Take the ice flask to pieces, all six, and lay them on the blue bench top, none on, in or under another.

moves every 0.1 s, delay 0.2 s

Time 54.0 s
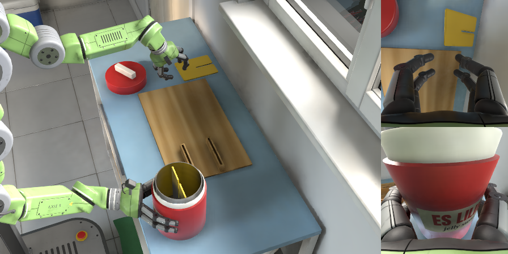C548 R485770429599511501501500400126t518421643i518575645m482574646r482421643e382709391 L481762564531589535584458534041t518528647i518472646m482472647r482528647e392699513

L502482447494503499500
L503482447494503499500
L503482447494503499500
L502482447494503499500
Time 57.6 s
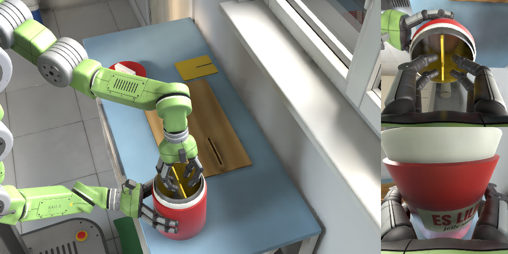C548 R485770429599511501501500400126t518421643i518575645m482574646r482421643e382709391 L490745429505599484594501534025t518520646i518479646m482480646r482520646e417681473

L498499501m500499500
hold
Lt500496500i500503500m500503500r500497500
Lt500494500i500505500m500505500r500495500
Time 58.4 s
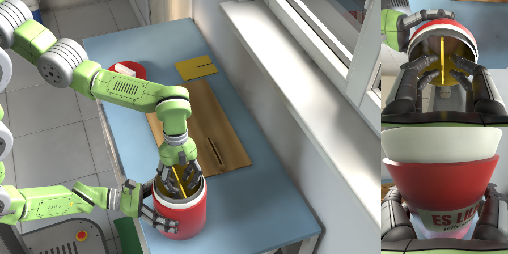C548 R485770429599511501501500400126t518421643i518575645m482574646r482421643e382709391 L490747429505599484594500534018t518516647i518482647m482483647r482517647e417681473

Lt500494500i500505500m500505500r500495500
Lt500494500i500505500m500505500r500495500
Lt500495500i500505500m500505500r500495500
Li500505500m500505500r500495500
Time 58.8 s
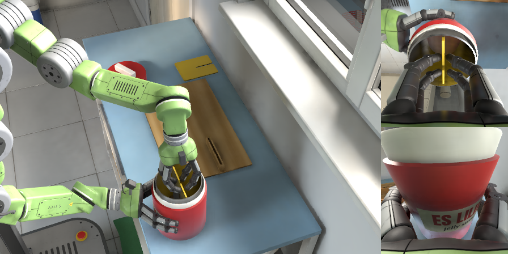C548 R485770429599511501501500400126t518421643i518575645m482574646r482421643e382709391 L490746429505599484594500534005t518508647i518488647m482488647r482512647e417681473

L499498500t500499499i500500499m500501500r500495500
L499490500t500493496i500508496m500508496r500493497
L499479500t500483492i500522489m500521489r500481490
L499467501t500476486i500533480m500533479r500471480
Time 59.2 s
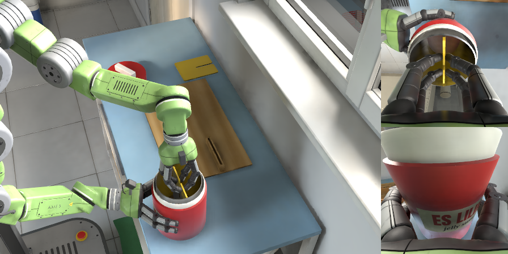C548 R485770429599511501501500400126t518421643i518575645m482574646r482421643e382709391 L489746429505599484594500534002t518507647i518489647m482490648r482508647e417681473

L499459501t500475485i500535478m500534478r500469478
L499453501r500469479
L499449500500500500500r500470480
L499450500
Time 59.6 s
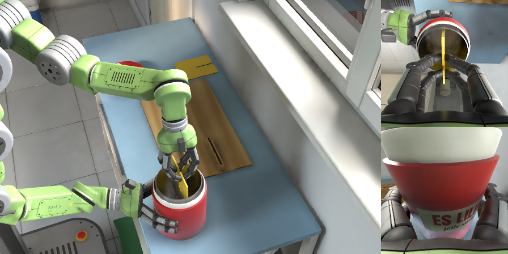C548 R485770429599511501501500400126t518421643i518575645m482574646r482421643e382709391 L489732429506599484594500534000t518504646i518491646m482492646r482506645e416679473

L499454500
L499462500
L499470500
L499482500
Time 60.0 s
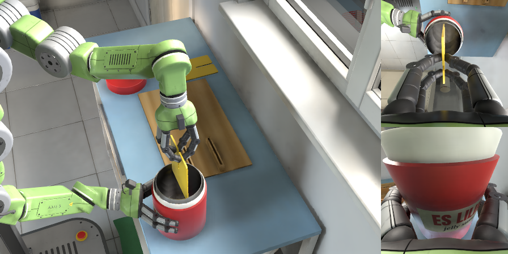C548 R485770429599511501501500400126t518421643i518575645m482574646r482421643e382709391 L490713429506598484594500534000t518504646i518491646m482492646r482506645e418672472

hold
hold
hold
hold
hold
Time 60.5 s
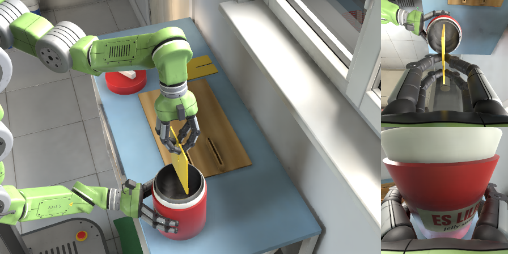C548 R485770429599511501501500400126t518421643i518575645m482574646r482421643e382709391 L490707429506599484594500534000t518504646i518491646m482492646r482506645e419668471

L499499502
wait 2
L498499501
hold
L498499503
L497499513501498500500
L495499526501497500500e494503513
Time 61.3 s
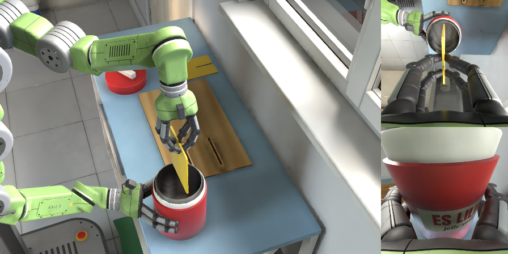C548 R485770429599511501501500400126t518421643i518575645m482574646r482421643e382709391 L490707429506599484594500534000t518504646i518491646m482492646r482506645e419668472

Re502498502 L492499538502495501500e489504519
Re501500501 L491500547503495501500e488504521
L490500553503494501500
R499498500 L490499556503493501500
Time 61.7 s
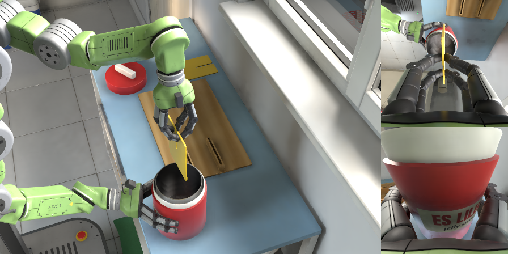C548 R485770429599511501501500400126t519421643i518575645m482574646r482421644e383708392 L488707441506599486592500539000t518504646i518491646m482492646r482506645e416669476

R499493500504501500500 L490499556504493501500
R500487501508501499500 L491500557504494501500
R501481503512501499500 L490499556504494501500
R501478504515501499500 L489499557504493501500
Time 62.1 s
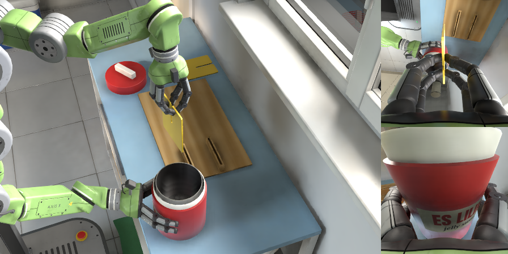C548 R485769429599511501500503400126t518421643i518575645m482575646r482421644e382708391 L484707464507599491588498547000t518504646i518491646m482492646r482506645e410672486

R500478504518501499500 L489499557504493501500
R501482505519502498500 L489499558504493500500
R503485507520502498500 L490499557504493500500
R504488508520502498500 L490500557504493501500
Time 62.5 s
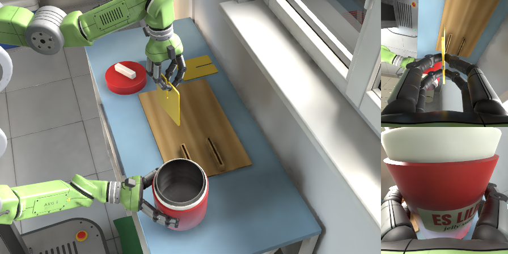C548 R485761430599511502499526403126t518421643i518575645m482575646r482421644e379707388 L480707487507600496583497555000t518504646i518491646m482492646r482506645e405673495

R504489508519503498500 L490501557504493501500
R504490508519503498500 L490502557504493500500
R504491509519503498500 L490505556505492499500
R504493509519503498500 L490508555505491499500
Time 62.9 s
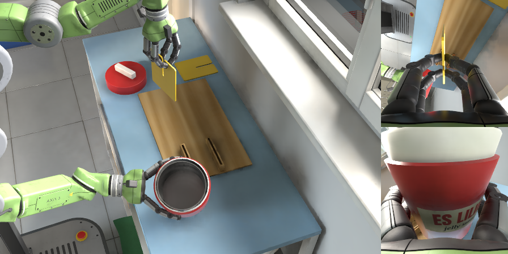C548 R487757433600509501496552415126t518421643i518576645m482575645r482422644e380707388 L477707511507600501577494563000t518504646i518491646m482492646r482506645e401672502

R504495509519504498500 L490511555506489499500
R505496509519504497500 L490514554506488499500
R505498510519504497500 L490518552507488498500
R505500510520504497500 L491521551507487498500e495512511
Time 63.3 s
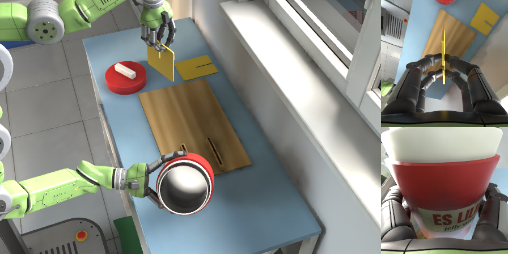C548 R490756436600508498493574433126t518422643i518577644m482576645r482423644e383708390 L473711534507599509568489573000t518504646i518491646m482492646r482506645e399675508

R505502510520504497500 L491523551507487497500
R505502509519504497500 L490523550508486497500
R505501508519503496500t500522506 L490523550508486496500
R505501508519503496500 L491524549508486496500
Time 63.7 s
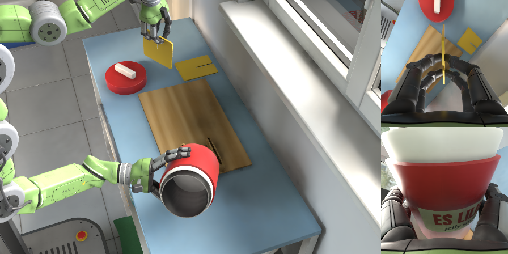C548 R492757440600505494493590457126t518422644i518577644m482576645r482423644e388711394 L469721556507598519553480582000t518504646i518491646m482492646r482506645e397680514

R505500508519504496500 L491524550508486495500
R505500507519504495500t500521506i500458508r500543507 L491524550508487495500
R504501506518503495500 L491524549507487494500
R503503505517502496500 L492524549507487494500
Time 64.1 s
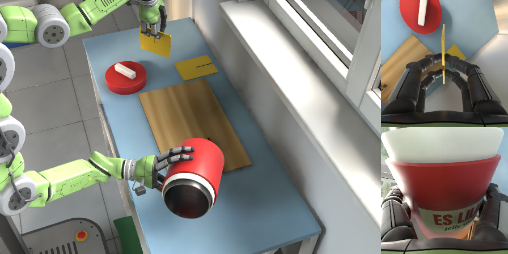C548 R495758444599502490496598483126t518423644i518577644m482576645r482423644e393712399 L466731578507595530535469589000t518504646i518491646m482492646r482506645e396686519

R502502504515502496500i500457507m500455507 L492524549508487493500
R501501502512502497500 L491524549508487493500
R500499501507501498500 L491523548508487493500
L492522546507488493500
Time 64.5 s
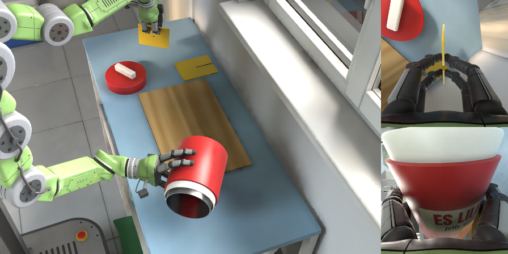C548 R496759446599499487501600506126t518423644i518577644m482577645r482423644e397712405 L462741599508591540515459590000t518504646i518491646m482492646r482506645e397689525

L493520541506490493500
L494516535506491494500
L495513527505493495500
L496511520504495496500t500477486i500535477r500471481
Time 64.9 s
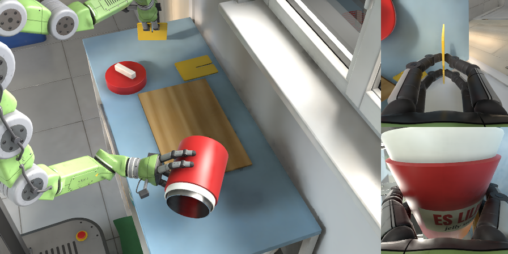C548 R496760446599499486502600510126t518423644i518577644m482577645r482423644e398712406 L459751618508587549497451587000t518504646i518491646m482492646r482506645e398690533

L497512514503496496500
L498513510
Rt500520506i500456508m500454507r500542508 L499514505502499498500
L499513502
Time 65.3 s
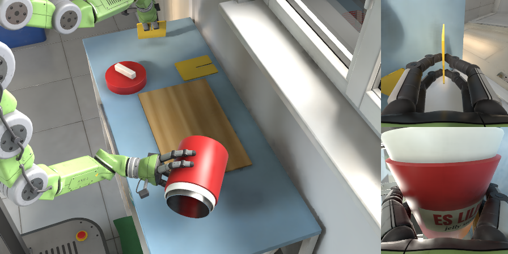C548 R496760446599500486502600509126t518423644i518577644m482577645r482423644e398712406 L458757627508584553487448584000t518504646i518491646m482492646r482506645e400689538

L499509499
hold
hold
Rt500519505i500455507m500453507r500541507
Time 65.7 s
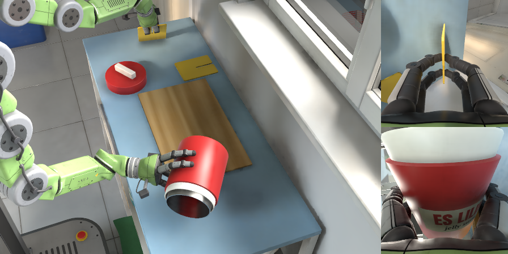C548 R496760446599499486502600509126t518423644i518577644m482576645r482423645e398712406 L458761628509583554487447584000t518504646i518491646m482492646r482506645e401688540

hold
hold
L499499498
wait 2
L499498498
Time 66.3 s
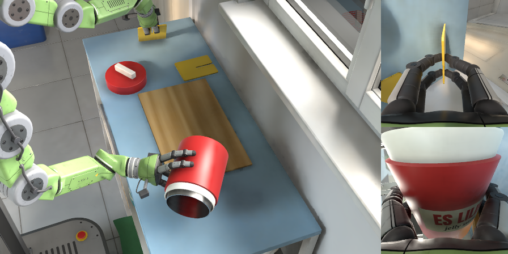C548 R496760446599499486502600509126t518423644i518577644m482576645r482423645e398712406 L458762628509583554487447584000t518504646i518491646m482492646r482505645e401688540

hold
hold
R500499500506501498500 L498501498t500488494i500519491m500519491r500484492
R501501501511501496500i500454507m500452506r500540507 L497505495t500499500i500501500m500501500r500499500
R501503501515501495500 L498513488t500501500i500499500m500499500r500501500
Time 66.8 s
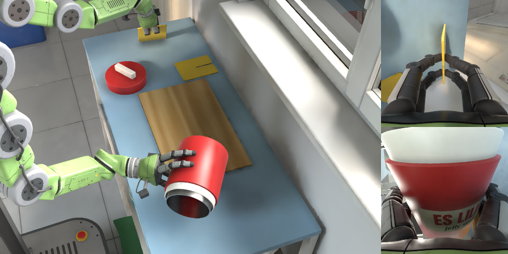C548 R496760446599499486502600509126t518423644i518577644m482576645r482423645e398712406 L458762628509583554487447584000t518504646i518491646m482492646r482505645e401689539

R501505500517501495500 L501521482t500501500i500499500m500499500r500501500
R500503499519501495500 L502526480t500502499i500499499m500499499r500502499
R500500497519501495500 L502528482500500500500t500503500i500499499m500499499r500503500
R498493493519501494500 L500527487t500511500i500492499m500493499r500510500e511493504
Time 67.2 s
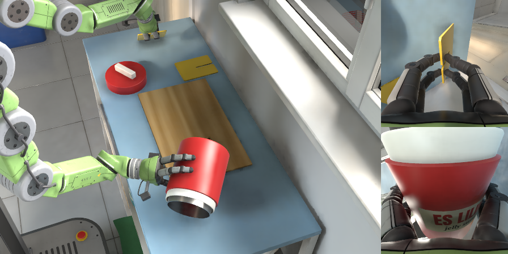C548 R497761447599497485507596528126t518422644i518577644m482576645r482423644e401712410 L458767624509584554487447584002t518506647i518488647m482489647r482507646e400690537

R496487487519501494500 L500525490t500518500i500485499m500486499r500515501
R494484482520500494500t500518505i500453507m500451506r500539507 L500519491499500499500t500523499i500481500m500479499r500518501
R493485479519500494500m500450506 L499512491498500499500t500512499i500489500m500486499
R492487478519500494500 L500505490497500499500t500504500i500497500m500494500r500507500
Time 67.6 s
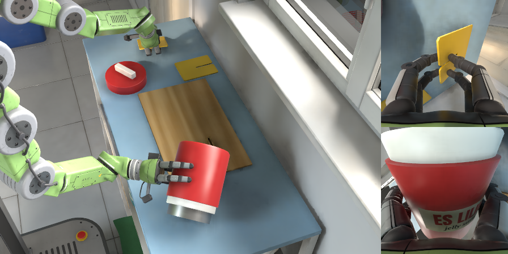C548 R497760444598494482514583553126t518422644i518577644m482576645r482423644e400712409 L459779618508584554487447584020t518517647i518481646m482482647r482515646e404689538

R492489477520500494500 L500502488496500499500t500498500m500502500
R493491476520500494500i500456507m500452506r500541508 L502499486494500499500
R493494475520501494500 L501497484493500499500t500499500
R492497475520501494500t501521506i500458506m500455505 L501486488
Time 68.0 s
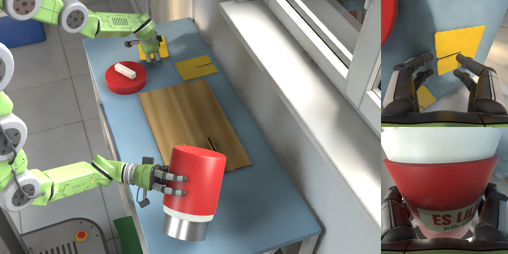C548 R494754436598493481519564574126t518420643i518575645m482574646r482421643e394712401 L459783614509585551486450586042t518529646i518471646m482469646r482528647e405688538

R492499475520500494500 L500475491498501500500
R492500474520500493500 L502466484499505501500
R492502474520501493500 L504465471498509502500
R492504475520501494500 L505468459498513502500
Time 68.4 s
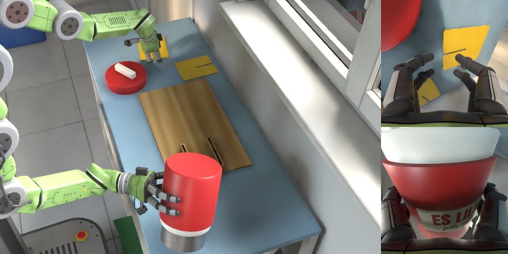C548 R492753425597491478523540588126t518419642i518574646m482573646r482420643e388710396 L460778609510589545486456589041t518528646i518472646m482471646r482528646e401692533

R493505477518500495500 L506472452497515503500
R494505480516500495500t500522507i500460506m500456505r500544509 L506475448497516503500
R495503485512500496500 L507474448497517502500
R497493491507500498500 L507475449498517502500
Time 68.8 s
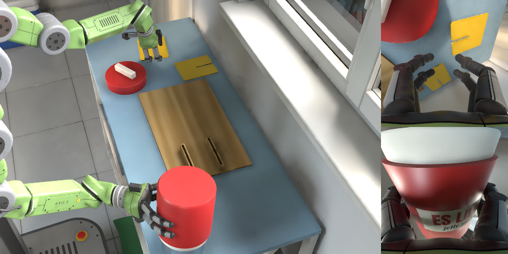C548 R489755415596490475526512596126t519419642i518574646m482573646r482420643e383710395 L462765594515590541502459591041t518528646i518472646m482471646r482528646e392696522

R498482496 L507475449498517502500
R499470499 L507475448498517501500
R499463499 L507474448498517501500
R499456499 L506475448498517501500
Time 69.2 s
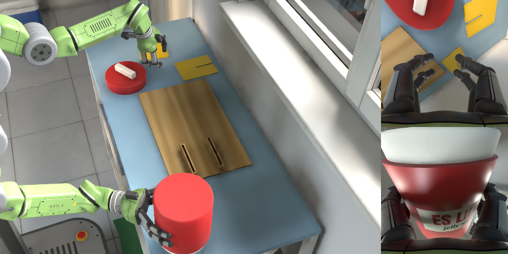C548 R488752411596490474526500597126t519420642i518574646m482573646r482420643e379708394 L466755573521592534525461589041t518528646i518472646m482471646r482528646e386697512

R499453500 L506475448499517501500
R499454500 L507475449499517500500
R499459500 L507475449499517499500
R499466500 L507476451499516499500
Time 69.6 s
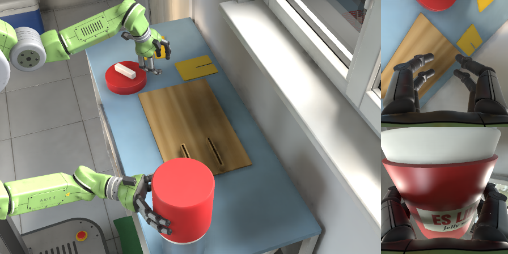C548 R488736411596491474526500597126t519420642i518574646m482573646r482420643e372705388 L469745551528592527546463581041t518528646i518472646m482471646r482528646e381697506

R498473501 L506478455500515499500
R498485500 L505482463500513499500
R499494500 L503486472501513500500
Rt500523507i500461506m500457505r500545509 L502492484506522503500
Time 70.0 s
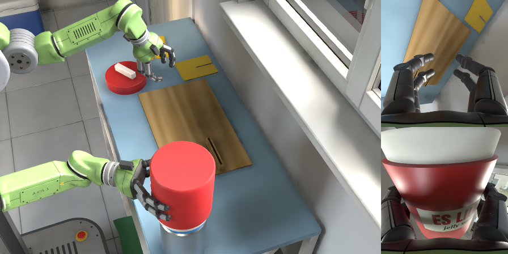C548 R488722411596491474526500597126t519420642i518574646m482573646r482420643e368703385 L473735530534592520562462569041t518528646i518472646m482471646r482528646e378695502

L500496494512534506500
L499500500515540507500
L499500501516542507500
L499500501516542507500
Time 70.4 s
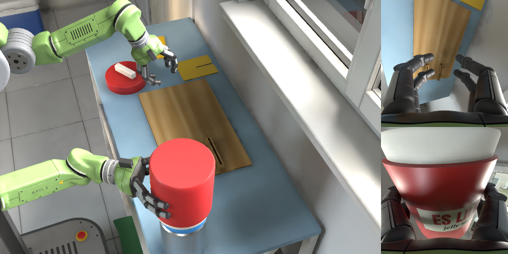C548 R488721411596490474526500597126t519420642i518574646m482573646r482420643e367702385 L474731522536592516582461542041t518528646i518472646m482471646r482528646e378694501

L498499500516542507500
L498499500516542507500
L499499500516541506500
L499499500514535505500
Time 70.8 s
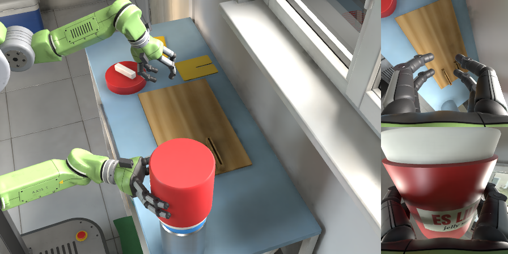C548 R488721411596490474526500597126t519420642i518574646m482573646r482420643e367702385 L474731523536592516592468479041t518528646i518472646m482471646r482528646e377692501

L498499500511527504500
L498500500506515503500
hold
hold
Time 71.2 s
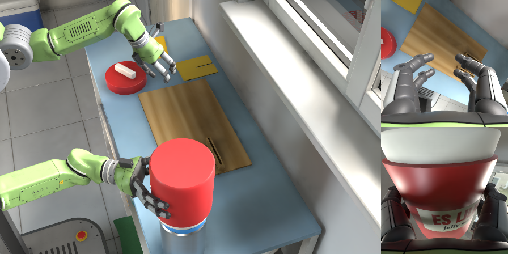C548 R488721411596490474526500597126t519420642i518574646m482573646r482420643e367702385 L474731523536592516571484432041t518528646i518472646m482471646r482528646e377691501

Rt500524507i500462506m500458505
hold
L499499500
L499499501
hold
Rr500546508
hold
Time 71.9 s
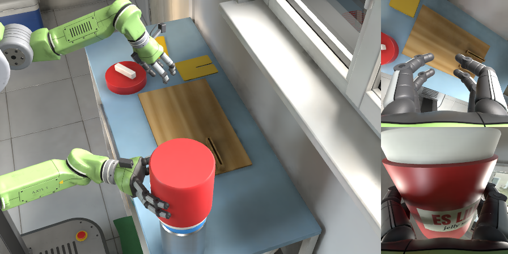C548 R488721411596490474526500597126t519420642i518574646m482573646r482420643e367702385 L474731523536592516568486428041t518528646i518472646m482471646r482528646e377690501

hold
R508498507496500501500 Lt500507500i500494500m500494500r500507500
R517498516491499503500 L499499499t500512500i500488500m500489500r500512500
R527498524488499506500 Lt500516500i500484500m500484500r500517500
R532498528485498507500 L500500499t500517500i500482500m500482500r500518500
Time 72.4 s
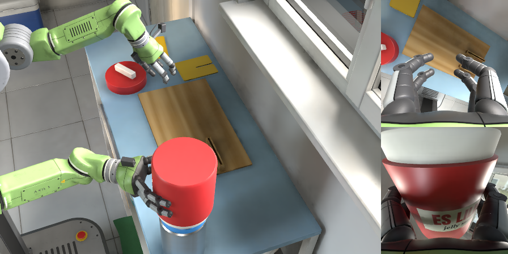C548 R490721412596490475526504597126t519420642i518574646m482573646r482421643e368703386 L474731523536592516568486429047t518532646i518469646m482469646r482531646e377690501

R537497531483497508500 L500500498t500518500i500481500m500481500r500519500
R538498532482497508500 L500499497500501500500t500517500i500481500m500481500r500518500
R538498533482497507500 L500497491500502500500t500516500i500481500m500481500r500518500
R537498533482496507500 L502496483501503501500t500518500i500482500m500482500r500518500
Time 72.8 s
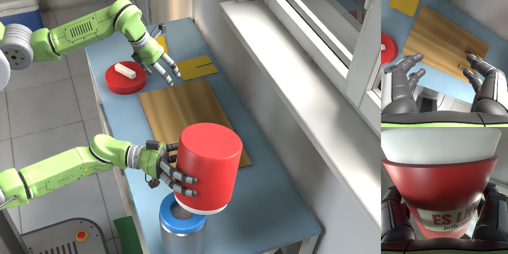C548 R504721424598495479522528594126t519420642i518574646m482573646r482421643e379708393 L474731522536592516568486428090t518553647i518447647m482447647r482553647e377690501

R535502531482495507500t499525507i500463506m500459505r500547508 L504495476501505501500t500512501
R532506528482495507500 L505494471501506501500t500506500m500494500
R527513523482495507500 L506494466501507502500t500502500
R523517520482495506500 L507493462501508503500
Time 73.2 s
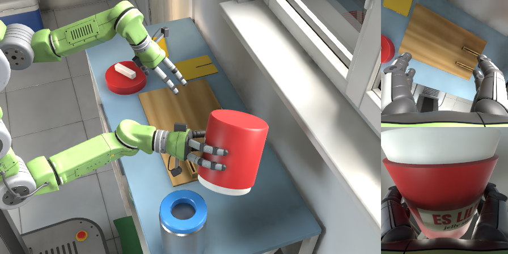C548 R520722438599500485513554583126t518420642i518575645m482574646r482421643e393711403 L476730515536592515564487425126t518573647i518427647m482427647r482573647e378690500

R518525516482494505500 L508492460501509502500
R513531512482494505500i500461507m500457506r500545508 L508492460501509502500
R507539507482494505500 L507493460500509502500t500499500
R503543503482494504500 L507493460500508502500
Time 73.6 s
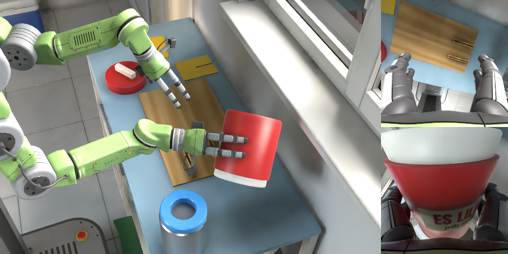C548 R530731446599504491503575566126t518421643i518575645m482574646r482422644e403711410 L480727499534593513556491417126t518575647i518426647m482426647r482574647e383688498

R500547501483494504500 L507494459500508502500
R499545500484494503500 L508494459501509502500
R498539499486495503500 L507495460501509502500
R498530499486495502500 L507496460500509502500
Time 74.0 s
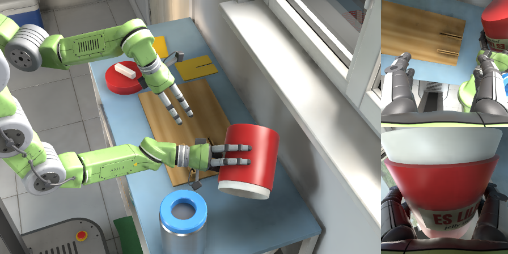C548 R531749448600508497494589545126t518421643i518576645m482575646r482422644e409711413 L483725482532594510546494411126t518574647i518426647m482426647r482574647e389685493

R498516500475495501500 L506497460500509501500
R498504500461495500500 L506497459500509501500
R499498500451495500500 L506498459500509501500
R498498500446495500500 L506498459500509501500
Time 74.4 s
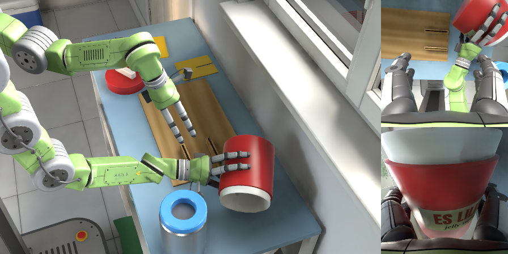C548 R531760448599510502490598514126t518422643i518576645m482575646r482423644e413710415 L487724465531595508534497406126t518574647i518426647m482426647r482574647e396682487

R499497501445494499500 L506499460500509501500
R499498501445494499500 L506500460500509501500
R499498500444494499500 L506501460500509501500
R498498500445494499500 L505502460500509501500
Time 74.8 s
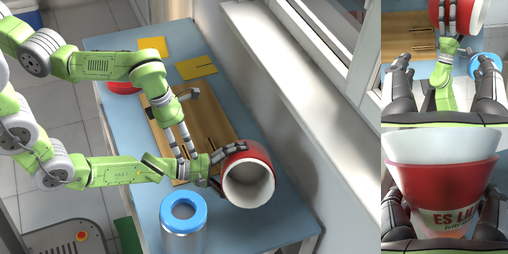C548 R531760448599511501492580441126t518422643i518576645m482575646r482422644e413710415 L490724448529596505522498402126t518574647i518426647m482426647r482574647e403678479

R498498500449494499500 L505502460500509501500
R498498501457495499500 L505502460500509501500
R498504501474497500500 L505503462500508501500
R499510501 L504503465499508500500
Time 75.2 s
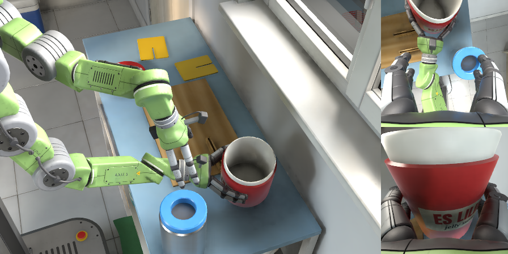C548 R531761448599510502500516401126t518421643i518575645m482575646r482422644e414710416 L494725431527596503509500400126t518574647i518426647m482426647r482574647e410674470

R499515500499500500500 L503502471499507500500
R499515501 L502502476499506500500
R498513501 L502501481499504500500
R498510501 L501501485499503500500
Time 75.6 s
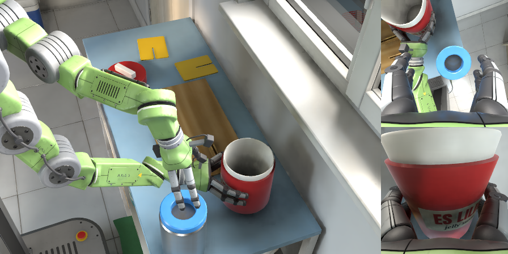C548 R531766448599511502501501400126t518421643i518575645m482575646r482422644e417709417 L496727416526597500499501400126t518574647i518426647m482426647r482574647e415668462

R499505500
R499501500499500500500 L498499498
R498499500
hold
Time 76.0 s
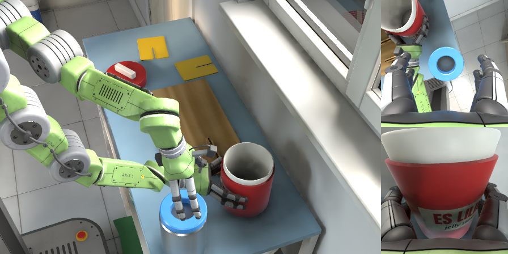C548 R532770448599510502502501400126t518421643i518575645m482575646r482422644e422708420 L497727411525597499495500400126t518574647i518426647m482426647r482574647e418664458

hold
R498499500500500499500
Rt501523507m500456506r500544508
hold
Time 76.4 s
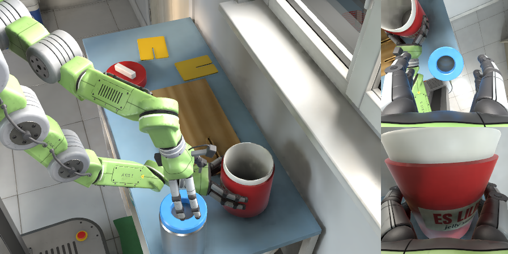C548 R531770448599511502502500400126t518421643i518575645m482574646r482422644e422708420 L497727411526597498495500400126t518574647i518426647m482426647r482574647e418664458

L498499502
hold
hold
hold
Rt500516506i500470507m500467507r500533508 L496505500
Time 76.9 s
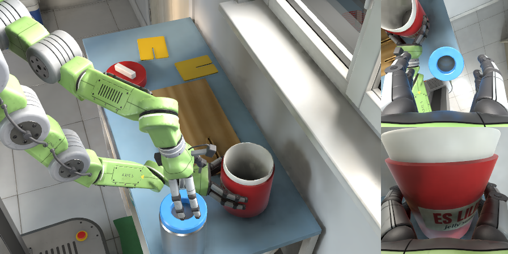C548 R531770448599511502502500400126t518421643i518575645m482574646r482422644e422708420 L496727411526597498495500400126t518574647i518426647m482426647r482574647e418665458

R497499501t500506502i500490503m500489503r500511504 L493511499
Rt500499500i500501500m500501500r500499500 L491517498
R497499501t500499500i500501500m500501500r500499499 L490519498
R491498501t500498500i500501500m500501500r500499499 L490519499
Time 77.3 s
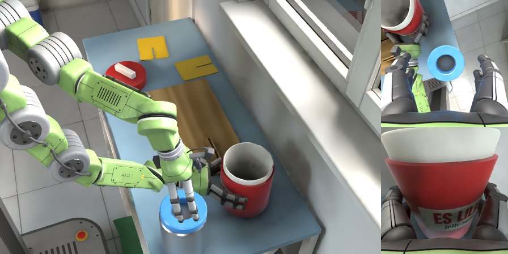C548 R531770448599511502502500400126t518421643i518576645m482575645r482421644e422708420 L495730411526597498495500400126t518574647i518426647m482426647r482574647e417666458

R482496502t500498499i500501499m500501499r500498498 L492517499
R473494505t500495497i500506497m500506497r500494496 L493515499
R468492509t500493495i500510494m500510494r500488492 L494513499
R464492516t500490492i500514491m500514490r500482489 L496512500
